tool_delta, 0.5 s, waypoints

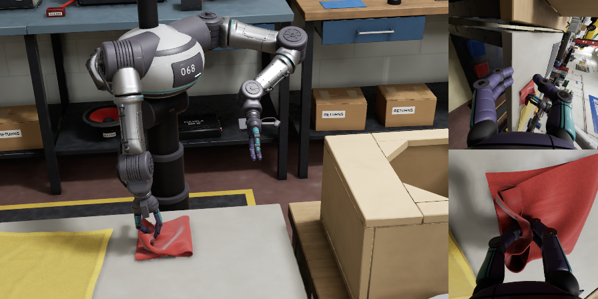R -181 840 1177, 11 99 1, 98 -11 14, 0, tips 0 -5 98, 8 4 99, -8 4 98. L 63 769 1403, 7 55 -83, 5 -84 -54, 23, tips 0 18 96, 8 -17 96, -8 -17 97. Camera 1760, -1 47 88, 100 2 0

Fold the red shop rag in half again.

R500501498499500500500t500534465i500469476m500470477 L500500500500500500499t500500500i500500500m500499500
